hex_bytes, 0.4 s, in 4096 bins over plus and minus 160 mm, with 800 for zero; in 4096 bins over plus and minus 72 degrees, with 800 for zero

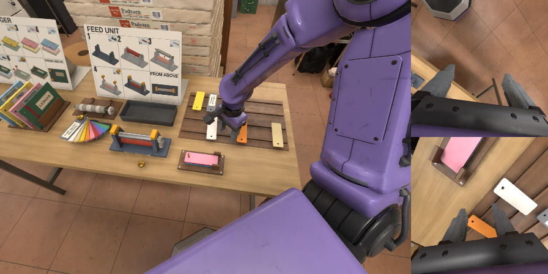R 83 538 380, -1 100 0, -66 0 75, 49. L -516 363 26, 0 100 0, -89 0 -45, 94. Base. Head -27 56. Camera 617, 0 83 56, 100 0 0

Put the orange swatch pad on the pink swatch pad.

62E7BE81C80D7F96387A6800800800800800800000800800800800800
